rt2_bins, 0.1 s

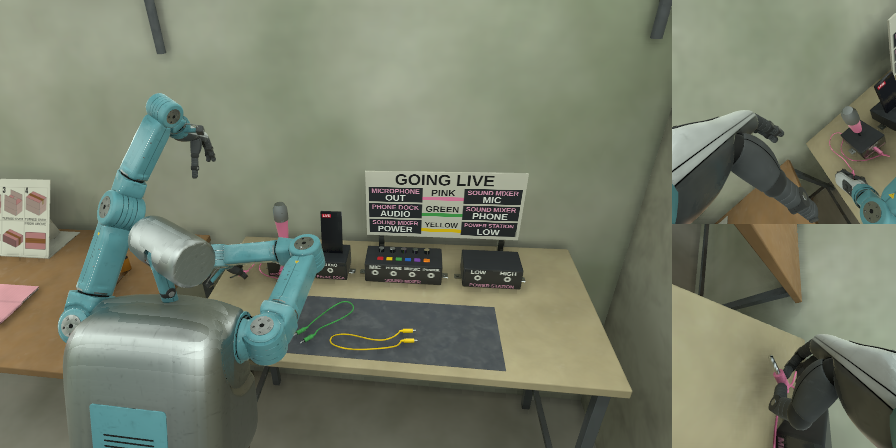R 597 -8 22, 34 -42 -84, 80 60 3, 3, tips 18 34 106, 19 58 108, 7 45 63. L 542 29 446, 0 0 -100, -100 0 0, 96, tips 15 12 123, 21 -106 124, 4 -106 125. Base. Camera -618 -588 967, 84 17 -51, 17 -98 -6

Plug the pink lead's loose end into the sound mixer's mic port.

0 126 128 124 128 128 128 255 128 128 128 128 128 128 128 128 128 128 128 128 128 128 128 0 128 128 128 128 128 128 128 128 128 128 128 128
